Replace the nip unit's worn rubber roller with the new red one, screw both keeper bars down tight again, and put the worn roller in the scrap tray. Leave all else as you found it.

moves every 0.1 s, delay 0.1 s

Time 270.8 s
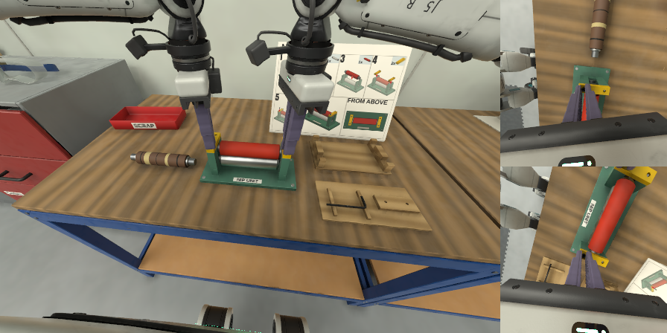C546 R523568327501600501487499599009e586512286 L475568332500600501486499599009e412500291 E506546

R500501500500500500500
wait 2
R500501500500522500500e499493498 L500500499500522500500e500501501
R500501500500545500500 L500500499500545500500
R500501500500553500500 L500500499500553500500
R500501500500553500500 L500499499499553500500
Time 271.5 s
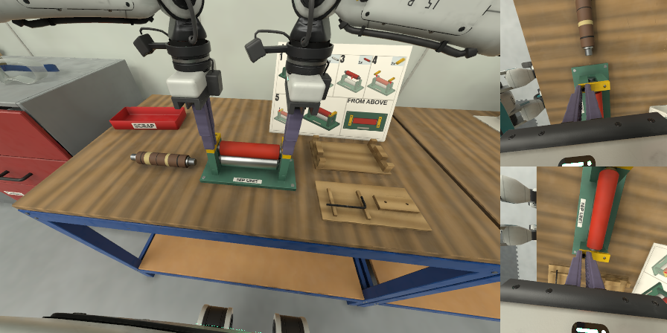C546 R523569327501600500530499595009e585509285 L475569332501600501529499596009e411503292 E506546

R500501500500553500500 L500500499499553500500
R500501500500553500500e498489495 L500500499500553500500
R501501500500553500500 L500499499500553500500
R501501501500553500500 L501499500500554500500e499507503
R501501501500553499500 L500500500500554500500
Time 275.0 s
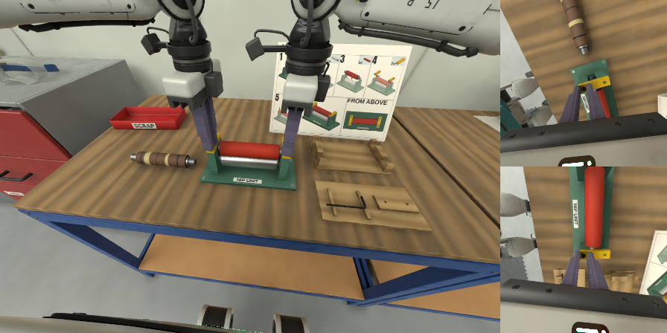C546 R523569327501600500508499600017e586511286 L476569332501600501507499600017e412501291 E506546

R500500500500486500500 L500500500500486500500
L500500500
R500500500499499500500 L500500500500499500500
hold
hold
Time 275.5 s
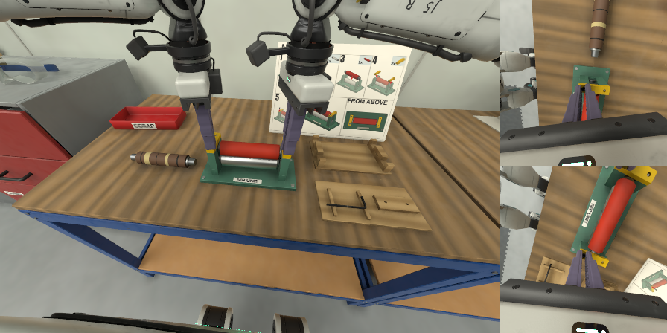C546 R523569327501600500487500599008e585512286 L475569332500600501485499599009e412500291 E506546

hold
hold
R500501500501523500500 L500500499499523500500e500502501
R500500500500545500500 L500500499499546500500
R500500500500552500500e499490496 L500500499500553500500
R500500500500553500500 L500500499500553500500
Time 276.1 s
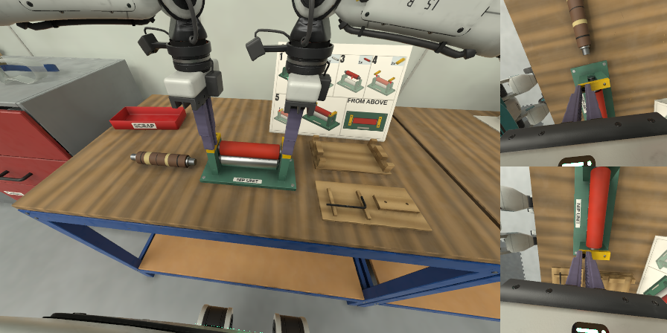C546 R523569327501600500540500592008e585509285 L476569332501600501539499592009e412503292 E506546

R500500500500553500500 L500500499500553500500
R500500500500553500500 L499500499500553500500
R500500500500553499500 L500500499500553500500
R500500500500553499500e496488495 L500500500500553500500
R501500500501553500500 L500500500499553500500
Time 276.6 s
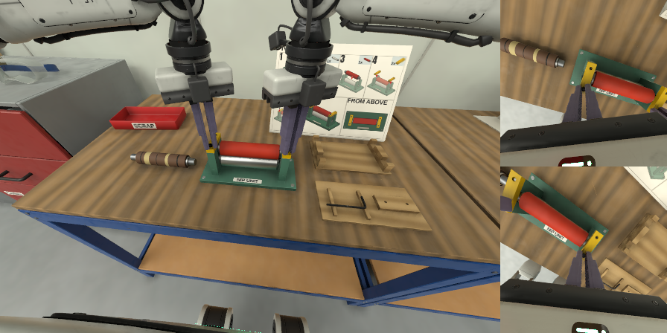C546 R523569327501600498599500514008e584504283 L476569332501600500599499515009e410509295 E506546

R501500500501552500500 L500500500500552500500e501505503
R501500501500552499500 L501500500500552500500
R501501501499553499500 L501500500500553500500
R501501501500553500500 L501500500500553500500
R501501501500553500500e494486493 L501500500500553500500
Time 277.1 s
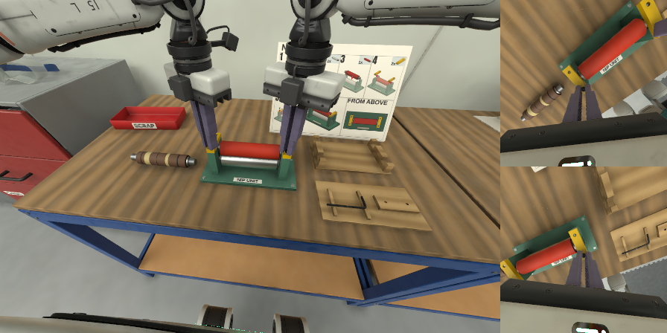C546 R523569326499600499564500424008e583499281 L476569332500600500565500424009e411513296 E506546

R501501500500553499500 L501500500500553500500
R501501500500553499500 L501500500499553499500
R500501500500553499500 L501500499499553500500e499505501
R500501500500550500500 L501500499500550500500
R500501500500533500500 L500500499500533500500
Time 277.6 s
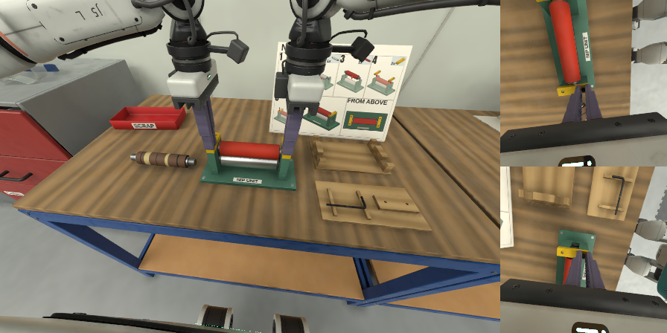C546 R523569326499600500471500404008e578491277 L476569332500600500472500404009e410516298 E506546

R500500500500514500500 L500500499499514500500
R500500500500504500500 L500500499499505500500
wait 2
R500500500500500500514 L500500499500500500514
R500500500500500500512 L500500499500499500511
hold
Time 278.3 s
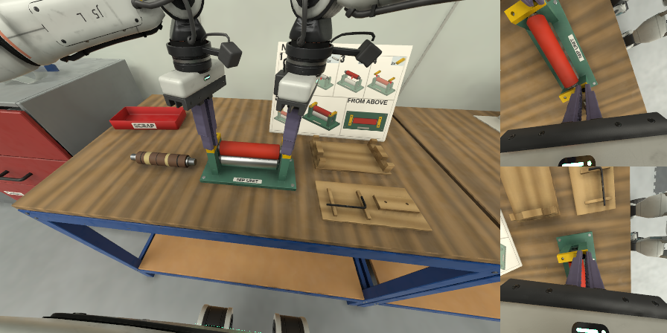C546 R523569326498600500458499409008e578491276 L476569331500600500459500409009e410517298 E506546

hold
hold
hold
R500499500
R500494500 L500498500
R500487499 L499496500
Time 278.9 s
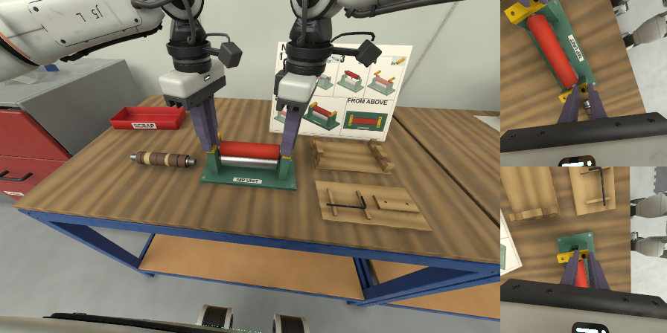C546 R523568326499600500458499409020e578490276 L476569331500600500460500408020e410517298 E506546

R504481497500500500504 L500491500
R511479494 L500487500
R522487488 L501481500500501500500
R533496481500499500508 L500477500500502500504e505484496
R540501477500497500500 L500477499500505500500e504483495
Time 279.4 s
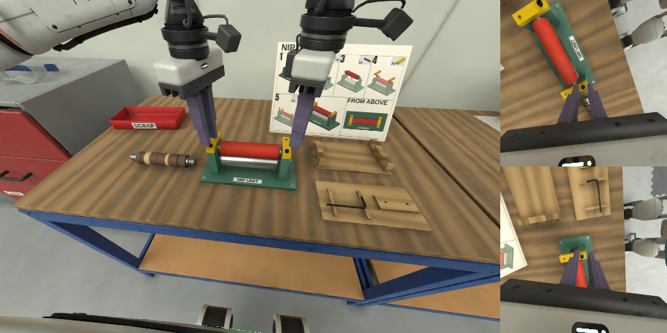C546 R530560322498600500459500409027e587487269 L476561331500600500459500409020e412512297 E506546

R541503476499493500500 L500480498500508500503e504484495
R534505480499483499500 L500484497500512500500e503484494
R525506485500473499500 L500487497500516500500e502486494
R515507489500462500500 L501488496500520500500e502491496
R509509492499454500505 L501487495500524500505e503491496
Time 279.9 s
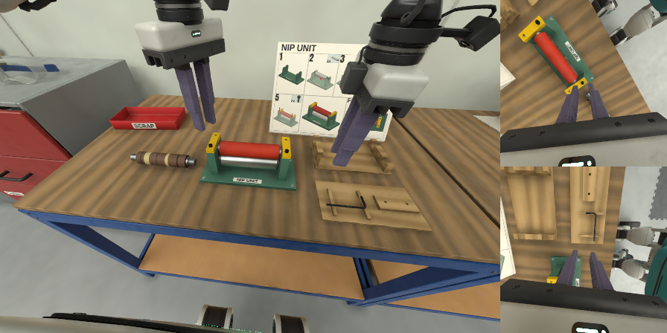C546 R548562311498600500490500400028e605492261 L476552330500600500440500420023e413505294 E506546

R507510494499450499500 L501487495500526501500e503486493
R505510495500449499500 L501488495500526500507e502488494
R505509495500449500500 L504489494500524498500e500495497
R505509495500449500497 L507492494500521496500
R506509495500449500500 L512494493500518494500
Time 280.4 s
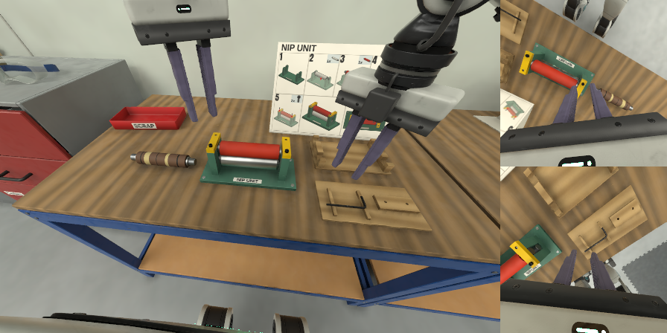C546 R552567308499600499576500435033e611500262 L477545327502600500410502457030e413501292 E506546

R506510495500449500500e509512500 L517496492500515492500
R505509494500449500500 L523498490500513489500
R505508494500449500500 L527499489500512486500
R505509494500448500500 L530499489501511484500
R505509495500449500500e507512499 L531499489501511483500
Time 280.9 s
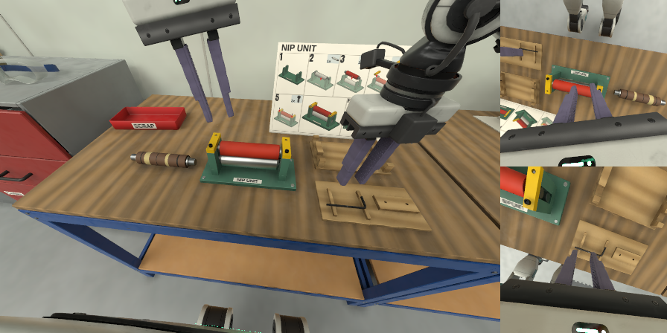C546 R555573306501600499596499528030e616508262 L489544322522598498404521483030e410505293 E506546

R504509495500449500500e506510498 L530499489501510484500
R505509496500449500500e507511498 L528498490502509485500
R505508495500453500500 L525498491503508486500
R504508496500460500500 L521499492502507488500
R502512497500471500500 L516500494502506491500
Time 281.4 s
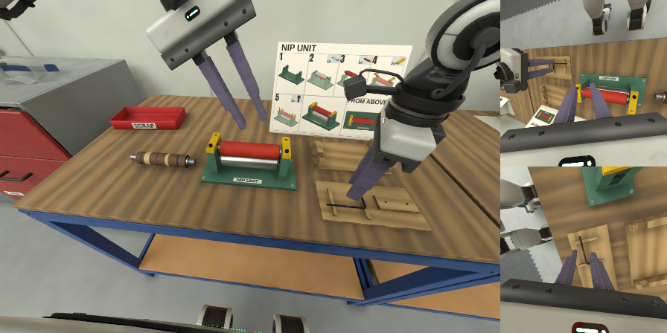C546 R557577303501600501534499594030e620514261 L504543316548588496412548501030e407513295 E506546

R501516499500481500500 L512500495502504493500
R500517499499490500500 L508500496501502495500
R500514500 L505500498500502497500
R500508500
hold
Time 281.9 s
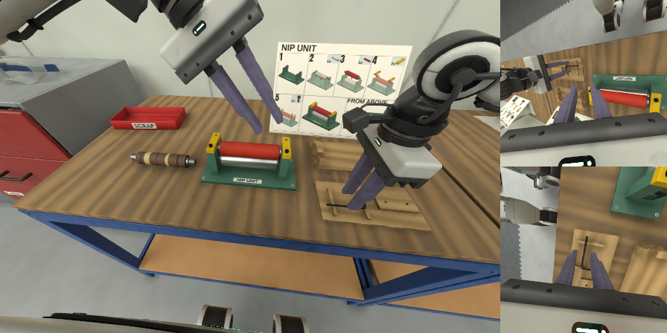C546 R557585303501600500509500600030e621518262 L509543314556583494418556508030e406516295 E506546

hold
R500505500501501500500
R500510501 L500500500
R499513501500501500500
R499514502e498501503
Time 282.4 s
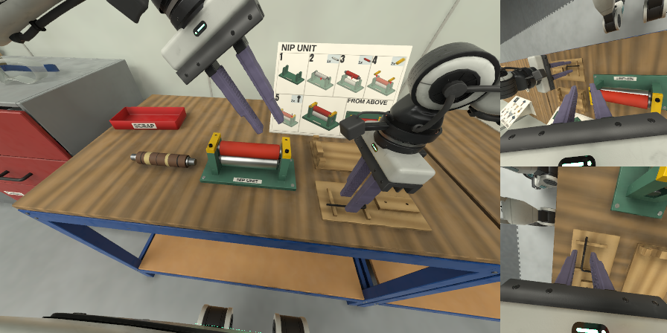C546 R557588303501600501511499599030e621520262 L509543314556583494418556508030e406516295 E506546

R499513501500501500500
R499510500500501500470
R500506499
R500503500
hold
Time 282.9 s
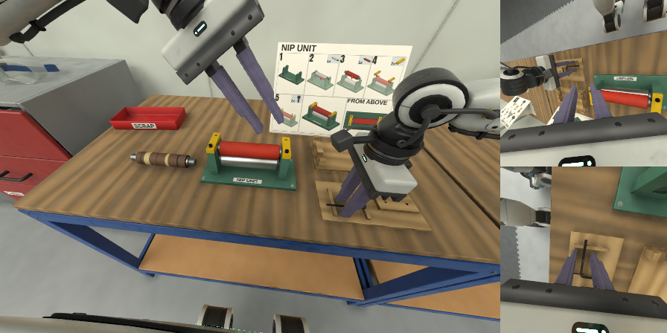C546 R557594303501600501512499599030e621521263 L509543314556583494418556508030e406516295 E506546

R500500500
hold
hold
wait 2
R500493500
R500485500
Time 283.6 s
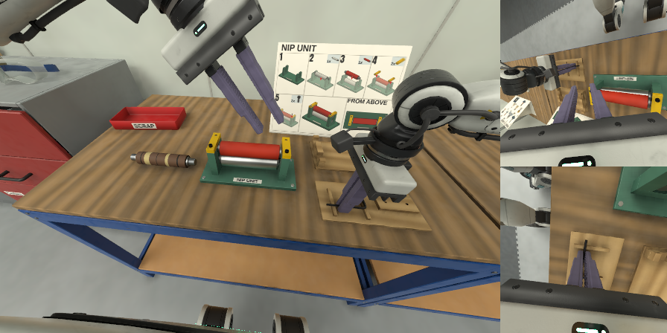C546 R557594303501600500512499599004e621520263 L509543314556583494418556508030e406516295 E506546

R499472501500501501500
R497463502500503502500
R492463504500510506500
R488469507500518511500
R483477510498526516500e505498491
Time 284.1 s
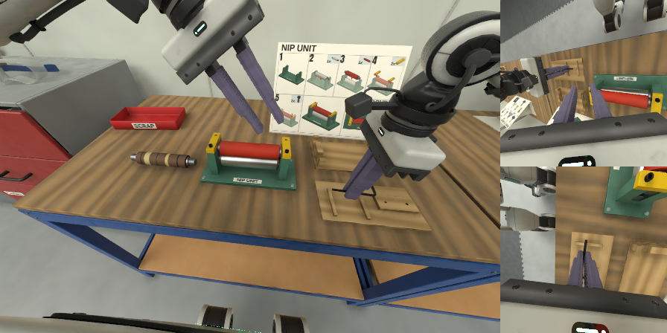C546 R554577305494600501523500597004e621516260 L509543314556583494418556508030e406516295 E506546

R478483512496532521500e507503490
R475485514493534523500e509509491
R474485515490534524500e509511492
R475485515487533524500e507509493
R475485514484532524500
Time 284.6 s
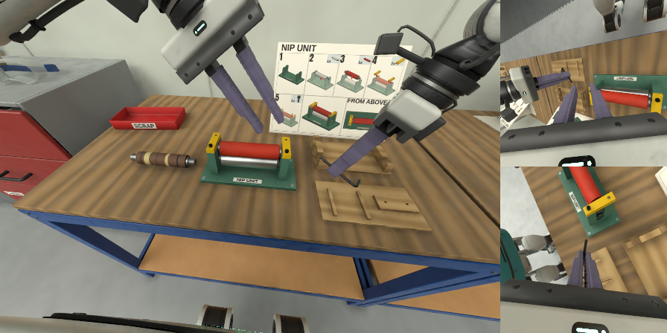C546 R542567312456590503570532565004e625519256 L509543314556583494418556508030e406516295 E506546

R475484514481530525500
R475483514480528525500
R475483514480523522500
R474484512482518519500
R471486509488512513500 L500500500
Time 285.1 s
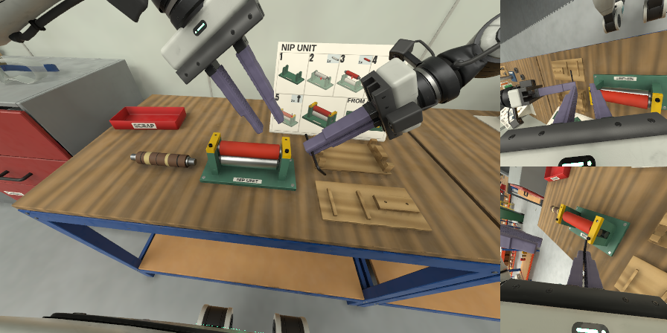C546 R528558319424564505565576506004e626525257 L509543314556583494418556508030e406515295 E506546

R470489506494506507500
R475493504497502503500
R484496502
R492498501
R498500500501500500500
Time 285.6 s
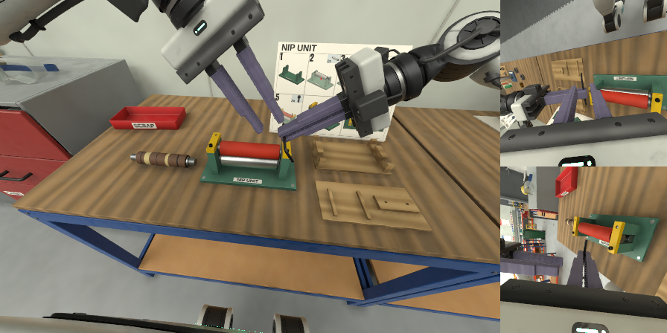C546 R515554322418557506557582493004e622523262 L509543314556583494417556508030e406515295 E506546

R500500500
hold
hold
L502504499e499498499
L506509499
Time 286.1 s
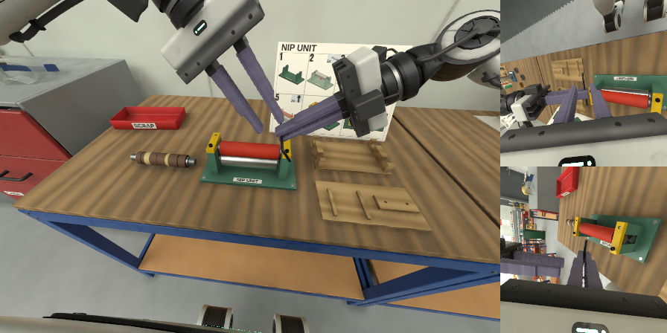C546 R515554322418557507557582494004e622523262 L510543314556583494418556508030e406515295 E506546

L510514499
L512518499
L511517499
L509514499
L507510500
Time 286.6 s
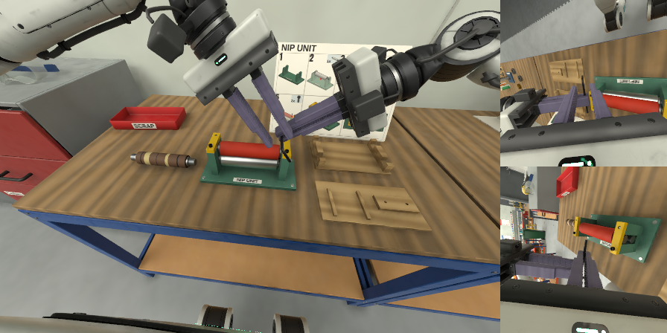C546 R515554322418557507557582494004e622523262 L515552313556583494417556508030e409518297 E506546

L506507500500500499470
L503505500
L501503500
hold
hold
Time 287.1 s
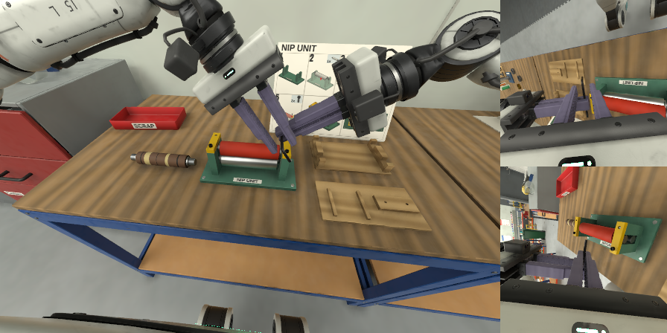C546 R515554322418557507557582494004e622523262 L517554313556582494418557508007e409519298 E506546

hold
hold
hold
hold
R500500500500500500525
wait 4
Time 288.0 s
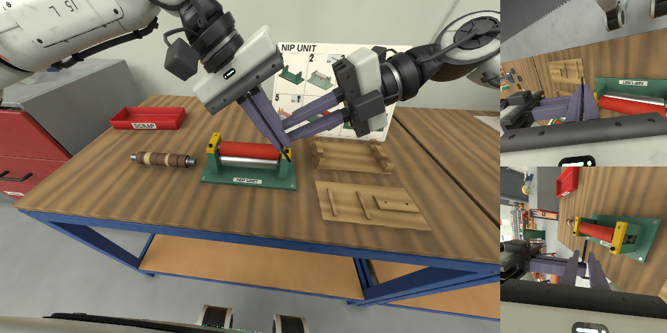C546 R515554322418557507557582494029e622523262 L517554313556582494418557508004e409519298 E506546

hold
R503499500 L496499500
R507496499 L490498501
R515493498e506497490 L481497502499498501500
R525491497 L471497504497494502500
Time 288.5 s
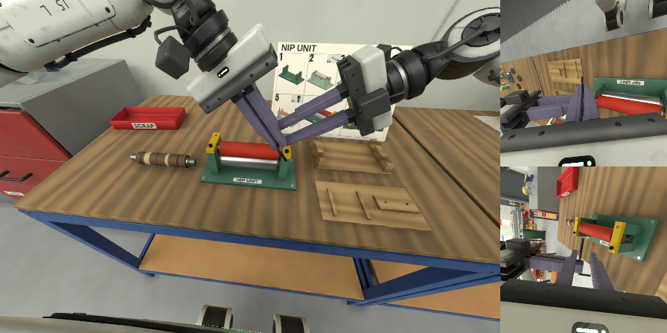C546 R519553321418557507557582494029e624523260 L512554314556583495418556506004e406520296 E506546

R534490496 L468498507492487505500
R541493495 L472501508486477509500e493488492
R546496495 L476503509482468512500e500481493
R547497494 L477503508481462514500
R544497494 L476502508482459514500
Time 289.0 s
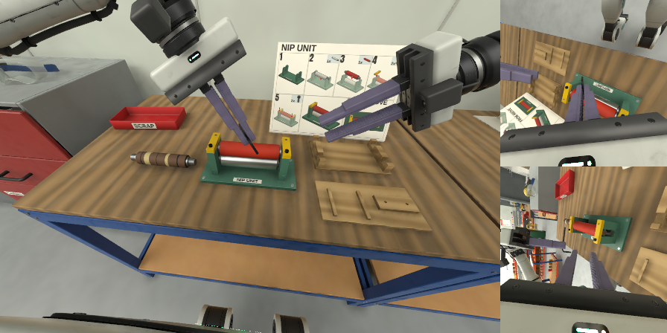C546 R542549319418557507556582494029e631526248 L497554318543590496420536453004e402513292 E506546

R539497495 L475501509484458514500
R530498496 L475501509485457514500
R520500498 L476502510487456514500e507480494
R511500500 L475503510490455514500e507480493
L475501509492454513500e507482493
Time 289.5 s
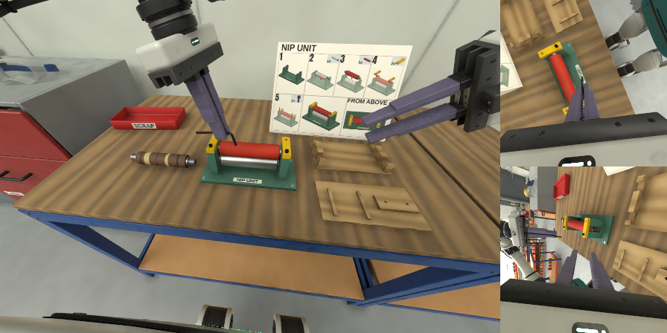C546 R556548317418557507556582494029e633529242 L484555323521598497481501402004e405503289 E506546

R500500500 L476501509494455512500e507484494
L477500509497457512500e508485495
L480501508498464511500e508488496
L485502507499473508500
L491506505500482505500
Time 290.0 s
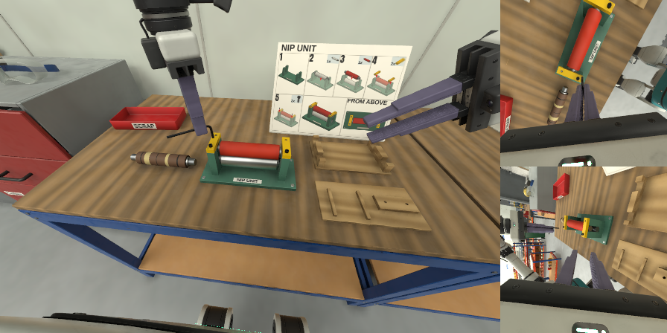C546 R556548317418557507557582494029e633528242 L472555328502600499551498414004e409496287 E506546

L496510502501491502500
L499510500
L500507500
L500504500
L500503500
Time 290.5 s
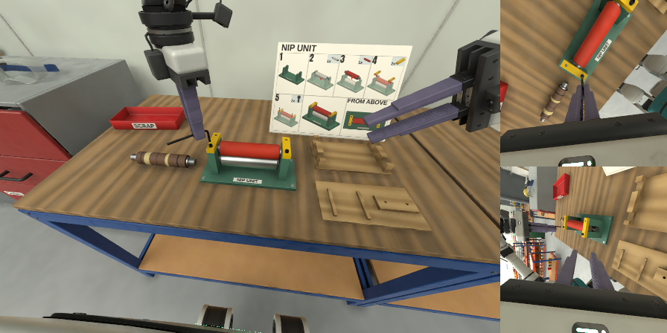C546 R556548317418557507557582494029e633528242 L471560328500600500558500419004e408497287 E506546

hold
hold
hold
L500502500
L500505500
L500507500
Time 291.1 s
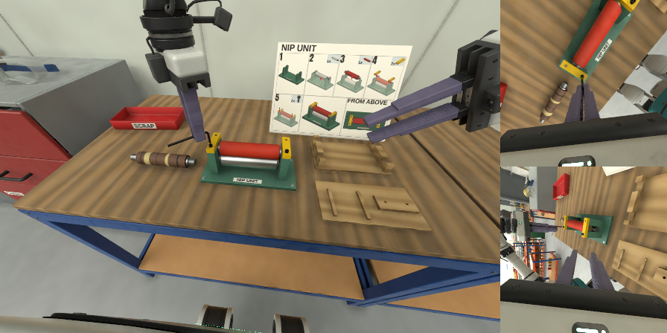C546 R556548317418557507557582494029e633528242 L471561328500600500558499419004e408498287 E506546

L500506500
L500504501500504500500
L499504502500512501500
L498503503499518501500
L498503504499519500500
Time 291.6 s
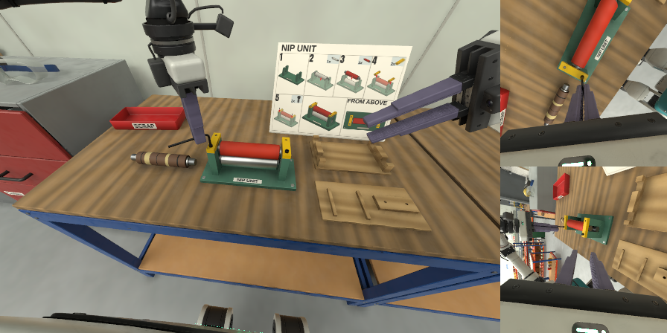C546 R556548317418557507557582494029e633528242 L471562329500600500545500411004e408500288 E506546

L499503504500519500500
L499503504500519500500
L499503504500519501500
L500503504500520501500
L500502504500520500500
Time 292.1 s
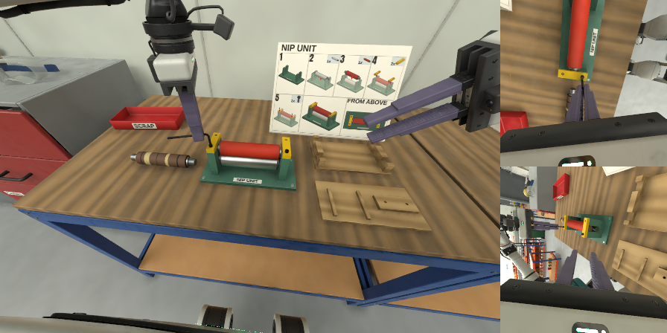C546 R556548317418557507557582494029e633528242 L470562331500600500510500401004e408502290 E506546

L500503504499519500500
L501502504500519500500
L501502504500519501500
L501502504500519500500
L501503503500520500500
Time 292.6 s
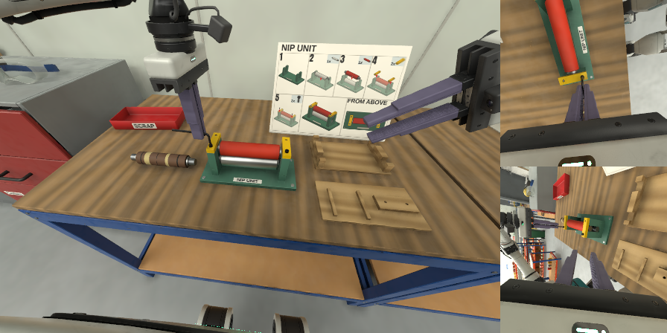C546 R556548317418557507557582494029e633528242 L470562333500600499474499403004e408505292 E506546

L502502503500519500500
L502500503500519500500
L502501503500519500500
L502502503500519500500
L503502503500519500500
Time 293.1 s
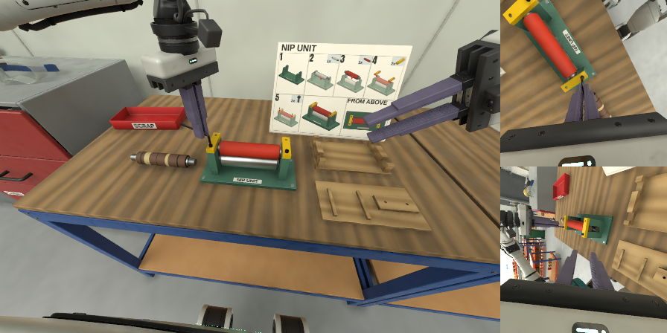C546 R556548317418557507557582494029e633528242 L471563335499600500442500419004e410507294 E506546

L503502503500520500500
L503502503500520500500
L503503502500520500500
L503503502500515499500
L502503501500508500500
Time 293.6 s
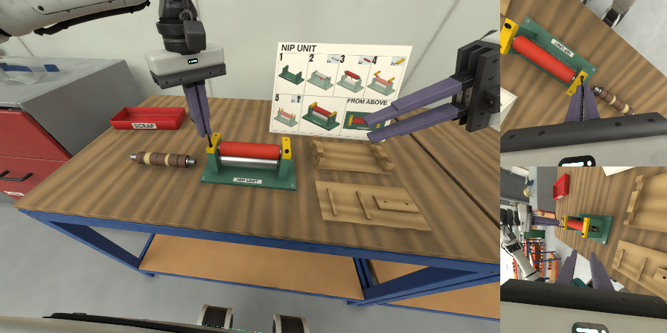C546 R556548317418557507557582494029e633528242 L472563336499600500419500442004e411509295 E506546

hold
hold
L501503500500502499500
L503502501500508499500
L505502502499515500500
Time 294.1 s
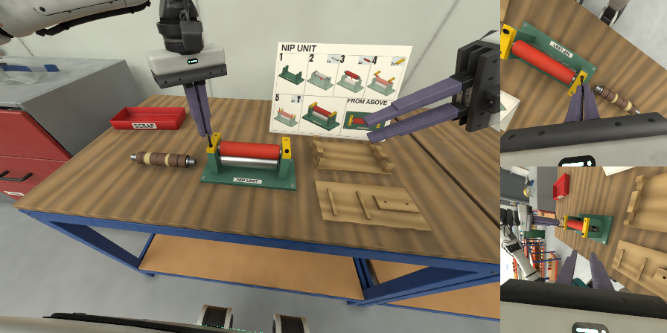C546 R556548317418557507557582494029e633528242 L472563336500600501415500447004e411509295 E506546

L506502502499519500500
L507502502500519499500
L508502502500519499500
L508502502500519499500
L509502501500519499500
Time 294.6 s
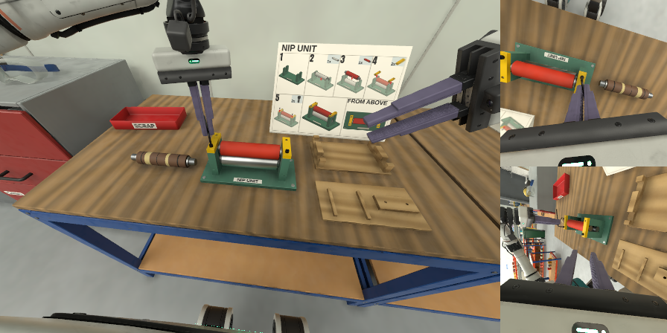C546 R556548317418557507557582494029e633528242 L474563337498600500403498477004e414511297 E506546

L510502500500520498500
L511502500500520498500
L511502499500520498500
L512502498500520498500
L513501497500520498500
